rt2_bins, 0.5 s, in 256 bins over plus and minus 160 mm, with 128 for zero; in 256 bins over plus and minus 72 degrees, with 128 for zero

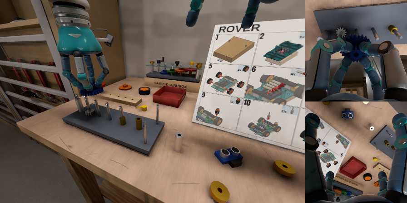R 354 32 246, 0 0 -100, 0 100 0, 126, tips 0 -73 123, 72 0 123, 0 72 123, -72 0 123. L 301 331 117, 0 0 -100, 75 -66 0, 19, tips 0 15 122, 17 0 119, 0 -17 122, -16 0 119. Base. Head 32 27. Camera 155 49 208, 76 47 -45, 53 -85 0

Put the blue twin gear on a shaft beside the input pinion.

0 128 128 128 128 128 128 0 128 128 128 128 128 128 128 128 128 128 128 128 127 128 116 128 128 128 247 128 128 128 128 128 129 128 128 128 128 128 128 128 128 128 128 128
